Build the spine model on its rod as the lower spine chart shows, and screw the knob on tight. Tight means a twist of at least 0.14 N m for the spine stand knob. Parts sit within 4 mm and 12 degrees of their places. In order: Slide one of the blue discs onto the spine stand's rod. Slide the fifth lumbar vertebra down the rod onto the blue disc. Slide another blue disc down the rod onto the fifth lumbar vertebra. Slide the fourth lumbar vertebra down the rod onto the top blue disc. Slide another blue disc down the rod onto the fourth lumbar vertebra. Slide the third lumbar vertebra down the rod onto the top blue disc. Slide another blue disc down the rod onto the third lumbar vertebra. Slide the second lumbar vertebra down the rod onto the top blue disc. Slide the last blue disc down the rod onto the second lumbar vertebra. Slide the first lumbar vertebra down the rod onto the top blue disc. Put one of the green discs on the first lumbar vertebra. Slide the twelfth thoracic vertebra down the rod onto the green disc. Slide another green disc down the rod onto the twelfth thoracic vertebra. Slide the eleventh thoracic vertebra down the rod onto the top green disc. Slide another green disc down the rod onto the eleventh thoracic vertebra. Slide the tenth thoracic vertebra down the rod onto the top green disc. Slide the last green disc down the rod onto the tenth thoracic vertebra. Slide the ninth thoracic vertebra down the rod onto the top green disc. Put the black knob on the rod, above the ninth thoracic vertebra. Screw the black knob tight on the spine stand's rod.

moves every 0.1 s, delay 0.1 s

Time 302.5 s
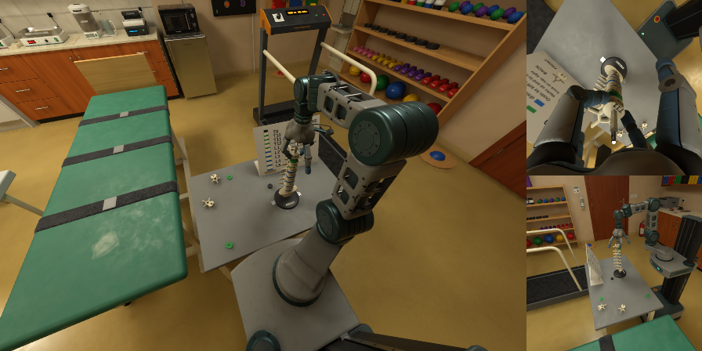C552 R533629378500600500406500465032t500476657i597500656m500527657r403500656e553550310 E478552

R500505501
hold
hold
hold
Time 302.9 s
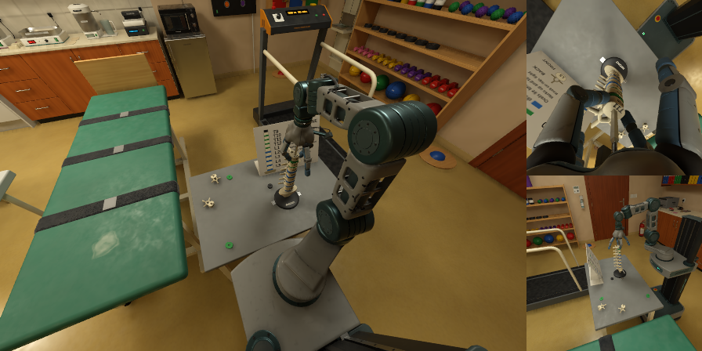C552 R533631378500600500406500465032t500476657i597500656m500527657r403500656e552550310 E478552

Rt500506498i502500499m500484493r499500500
Rt500488504i509500495m500503502r492500496
Rt500462507i517500490m500533507r482500490
Rt500438502i519500488m500551505r481500488
Rt500446497i515500490m500550501r483500487
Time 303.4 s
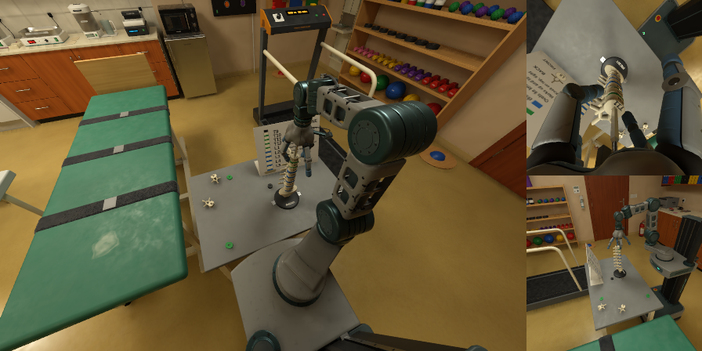C552 R533631378500600500406500465093t500440664i611500648m500552664r388500648e552550310 E478552

Ri512500491m500536495r489500491
Rt500487496i508500493m500524494r492500493
Rt500495498
Rr498500498
